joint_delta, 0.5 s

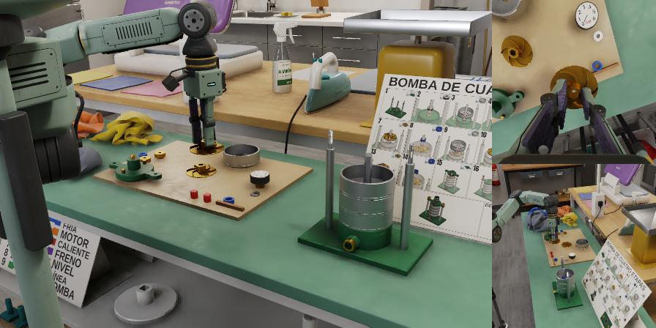R joints -61 104 72 121 69 98 141, 612 -12 151, 0 1 -100, -40 -92 0, 21. Torso joints 619. Base. Camera -210 -719 495, 75 55 -36, 58 -81 -4

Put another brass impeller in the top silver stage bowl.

R653594486431422489326495 T499
